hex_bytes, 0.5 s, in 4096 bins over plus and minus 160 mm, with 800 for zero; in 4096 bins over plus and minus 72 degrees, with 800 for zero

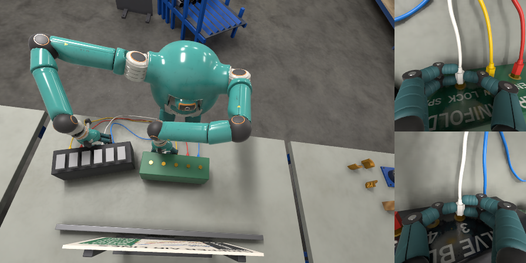R -290 883 333, 31 95 3, 91 -31 28, 7, tips 0 -13 128, 12 10 130, -12 12 131. L -4 884 311, 17 98 -4, 97 -17 -15, 7, tips 0 13 128, 12 -11 129, -12 -12 130. Base. Camera 924, 15 88 45, 99 -17 0

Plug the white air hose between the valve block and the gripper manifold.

7F1803801800800800CE18006C58A280095087680093A8737F57FA7F8800800800CE880092A8A38006D78748006D28727FC8007FF
